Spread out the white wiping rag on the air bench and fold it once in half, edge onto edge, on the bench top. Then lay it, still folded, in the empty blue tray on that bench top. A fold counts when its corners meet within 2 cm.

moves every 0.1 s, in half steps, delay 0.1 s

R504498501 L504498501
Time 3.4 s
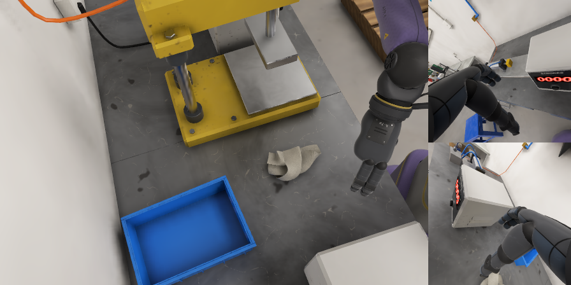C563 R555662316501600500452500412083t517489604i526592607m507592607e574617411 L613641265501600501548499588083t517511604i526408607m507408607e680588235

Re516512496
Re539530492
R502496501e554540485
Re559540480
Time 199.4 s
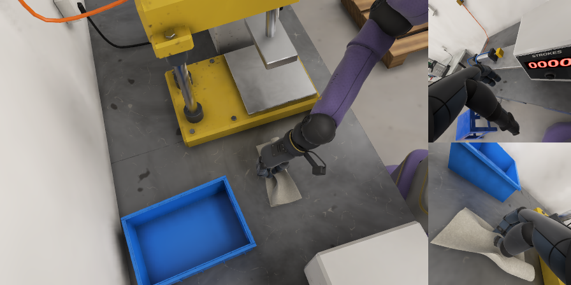C563 R513717338504600500400504495000t518539601i526550605m507550605e578647397 L612664264504600507548492587083t517511604i526408607m507408607e690648264

R506498502
R506480502500500500500t504525485i500477486
R504458501499500502500i500476486m500487494e493486517
R502446501499500504500t504526485e492482521
R504444501501500504500i500476485e495486519
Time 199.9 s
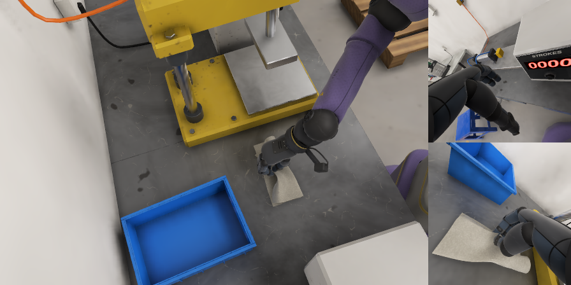C563 R514710338503600499400503495000t518539602i526550606m507550606e577644400 L612664264504600507548492587083t517511604i526408607m507408607e690648264

R504444501501500504500t504526484m500486493e495488517
R502448501499500504500i500475484
R502468501t504526483
R502488501
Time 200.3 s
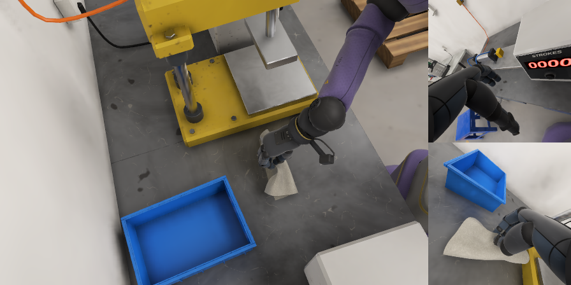C563 R514700338500600499400500495000t518539602i526550606m507550606e577642403 L612664264504600507548492587083t517511604i526408607m507408607e690648264

hold
R502496501
hold
hold
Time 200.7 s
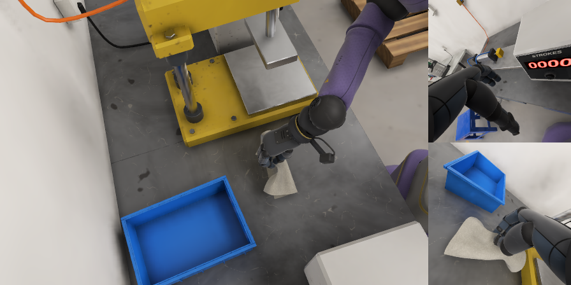C563 R514700338500600499400500495000t518539602i526550606m507550606e577642403 L612664264504600507548492587083t517511604i526408607m507408607e690648264

hold
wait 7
R496472499501506502500
R489446495501512502500
R486434492500514500500
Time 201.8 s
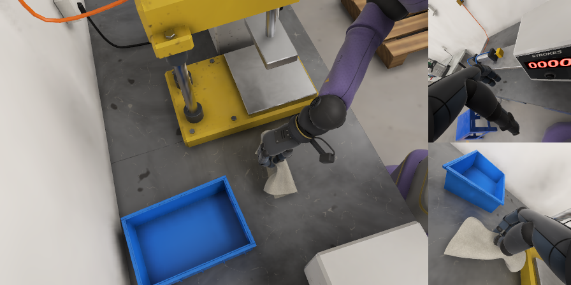C563 R513697337499600500400499498000t518539602i526550606m507550606e576642402 L612664264504600507548492587083t517511604i526408607m507408607e690648264

R483436487500518500500
R477438479500524500500e466506464
R472440474500528500500
R471442470500528500500
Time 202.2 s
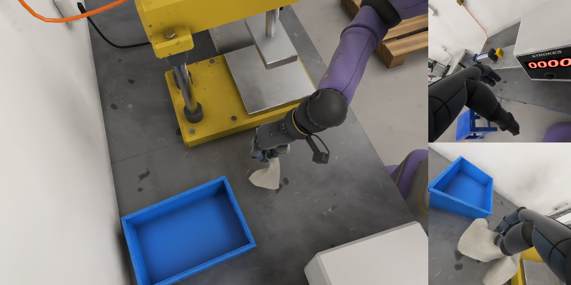C563 R508683334500600500401500513000t518539602i526550606m507550606e569643395 L612665264504600507548492587083t517511604i526408607m507408607e690648264

R472446472500528500500
R486464484502518501500
hold
hold
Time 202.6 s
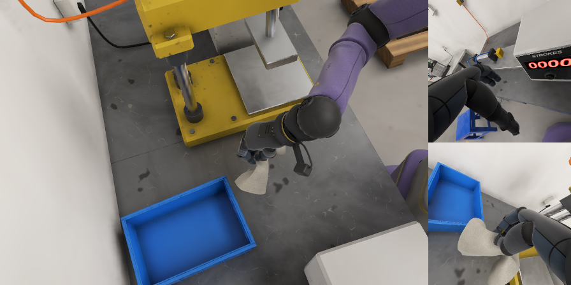C563 R503675329500600501404500529000t518539602i526550606m507550606e564644387 L612664264504600507548492587083t517511604i526408607m507408607e690648264

hold
hold
hold
hold
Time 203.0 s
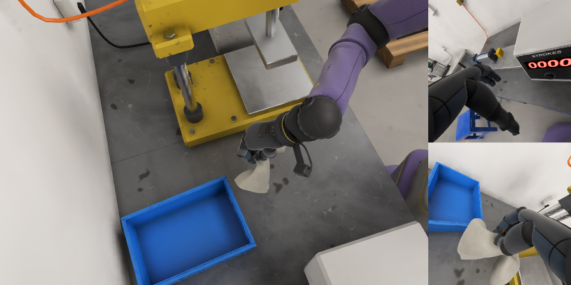C563 R503675329500600501404500529000t518539602i526550606m507550606e564644387 L612664264504600507548492587083t517511604i526408607m507408607e690648264

R502496501
hold
hold
hold
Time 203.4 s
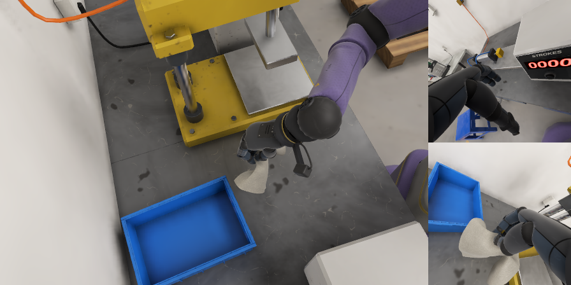C563 R503675329500600501404500529000t518539602i526550606m507550606e564644387 L612664264504600507548492587083t517511604i526408607m507408607e690648264

hold
hold
hold
hold
